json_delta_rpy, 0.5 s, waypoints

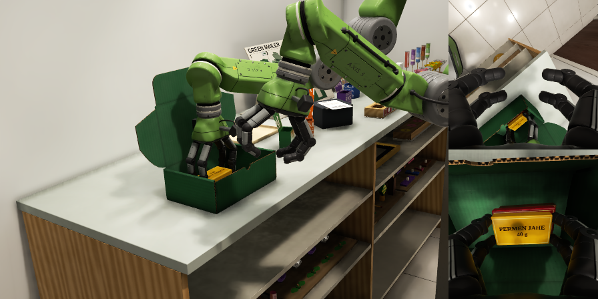R 609 -109 855, 0 0 -100, 79 61 0, 81, tips 18 -50 147, 18 47 147, -18 47 147, -18 -50 146. L 562 198 988, 34 1 -94, 94 3 34, 47, tips 18 31 131, 18 -31 130, -18 -31 131, -18 31 131. Base. Camera 818 1039 1297, -19 -93 -31, -97 23 -7

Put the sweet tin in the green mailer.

{"right": {"position": {"x": 0.0, "y": 0.0, "z": 0.3}, "grip": 0.75, "thumb": {"thumb_x": 0.0, "thumb_y": -7.7, "thumb_z": 0.0}, "index": {"index_x": 0.0, "index_y": 9.7, "index_z": 0.1}, "middle": {"middle_x": 0.0, "middle_y": 9.7, "middle_z": 0.1}, "ring": {"ring_x": 0.0, "ring_y": -8.6, "ring_z": 0.1}}, "left": {"position": {"x": -0.1, "y": 0.0, "z": 0.1}, "rotation": {"roll": 0.1, "pitch": 0.0, "yaw": 0.0}, "index": {"index_x": 0.0, "index_y": -0.1, "index_z": -0.1}, "middle": {"middle_x": 0.0, "middle_y": -0.1, "middle_z": -0.3}, "ring": {"ring_x": 0.0, "ring_y": 0.1, "ring_z": -0.1}}, "base": {"forward": 0.0, "left": 0.1, "turn_left": 0.0}}
